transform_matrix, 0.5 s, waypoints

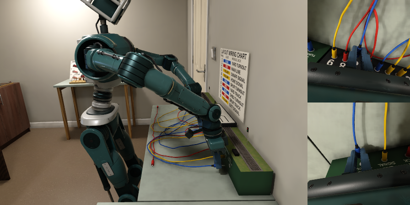R 504 -379 52, 17 0 -98, 0 100 0, 11. L 498 -59 50, 17 -14 -98, 0 99 -14, 11. Base. Camera 324 -1049 508, -6 95 -30, 100 5 -5
right matrix: -0.985 -0.002 0.173 0.504 -0.003 1.000 -0.003 -0.379 -0.173 -0.004 -0.985 0.052; gripper: 0.011
left matrix: -0.985 -0.003 0.170 0.498 -0.027 0.990 -0.140 -0.059 -0.168 -0.143 -0.975 0.050; gripper: 0.011
base: 0.000 0.000 0.000

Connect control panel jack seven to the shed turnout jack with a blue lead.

right matrix: -0.985 -0.002 0.175 0.516 -0.003 1.000 -0.004 -0.378 -0.175 -0.004 -0.985 0.052; gripper: 0.000
left matrix: -0.985 -0.004 0.172 0.509 -0.028 0.990 -0.141 -0.058 -0.170 -0.144 -0.975 0.049; gripper: 0.000
